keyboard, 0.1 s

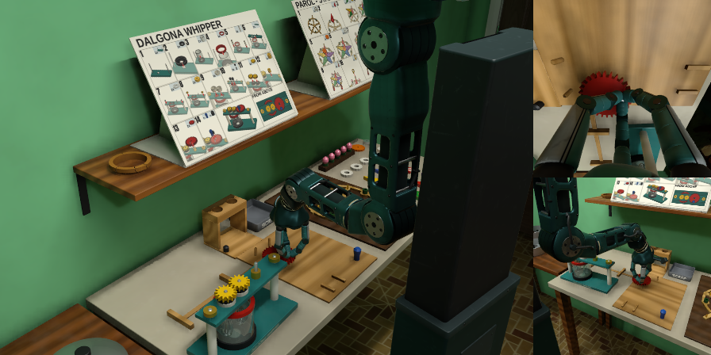R 59 842 1225, 0 100 0, 37 0 -93, 0, tips 0 -7 152, 8 4 152, -7 4 151. Base. Camera 1698, 0 45 89, 100 0 0

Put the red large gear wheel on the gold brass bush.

> a1 r6 s3 z7
